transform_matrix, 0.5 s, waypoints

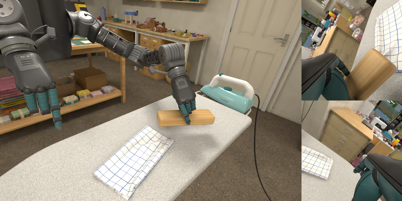R 552 -133 1059, 1 0 -100, 100 -7 1, 71, tips 15 -12 123, 15 104 124, 6 43 74, -10 40 66. L 704 239 960, 21 25 -95, -77 64 0, 35, tips 16 -13 125, 15 -82 125, 7 -45 63, -10 -43 56. Base. Camera 943 -229 1296, -57 66 -49, 73 68 6
right matrix: 0.072 0.997 0.007 0.552 0.997 -0.072 -0.004 -0.133 -0.003 0.008 -1.000 1.059; gripper: 0.071; thumb: 0.015 -0.012 0.123; index: 0.015 0.104 0.124; middle: 0.006 0.043 0.074; ring: -0.010 0.040 0.066
left matrix: -0.607 -0.767 0.208 0.704 -0.727 0.642 0.246 0.239 -0.322 -0.002 -0.947 0.960; gripper: 0.035; thumb: 0.016 -0.013 0.125; index: 0.015 -0.082 0.125; middle: 0.007 -0.045 0.063; ring: -0.010 -0.043 0.056
base: 0.000 0.000 0.000

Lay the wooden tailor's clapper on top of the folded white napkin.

right index: 0.016 0.106 0.124; middle: 0.006 0.044 0.075; ring: -0.010 0.041 0.066
left matrix: -0.312 -0.944 0.107 0.686 -0.894 0.330 0.304 0.166 -0.322 -0.001 -0.947 0.959; gripper: 0.020; thumb: 0.017 -0.048 0.116; index: 0.019 -0.048 0.116; ring: -0.010 -0.042 0.056
